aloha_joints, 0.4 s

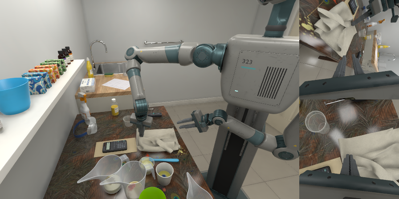R joints 7 87 -56 126 56 -68 -149, 236 -524 835, -19 -15 -97, -32 94 -9, 2. L joints -10 -1 -81 114 2 -57 75, 67 -334 888, 0 -84 -54, 0 -54 84, 24. Torso joints 832. Camera 862 -38 1508, -73 -50 -46, -56 83 0
[-0.180, -0.014, -1.420, 1.994, 0.037, -0.995, 1.315, 0.19, 0.119, 1.517, -0.980, 2.197, 0.974, -1.192, -2.608, 0.02, 0.832]

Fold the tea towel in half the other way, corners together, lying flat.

[-0.179, -0.014, -1.420, 1.994, 0.037, -0.995, 1.315, 0.19, 0.096, 1.583, -0.997, 2.187, 0.990, -1.136, -2.660, 0.04, 0.832]
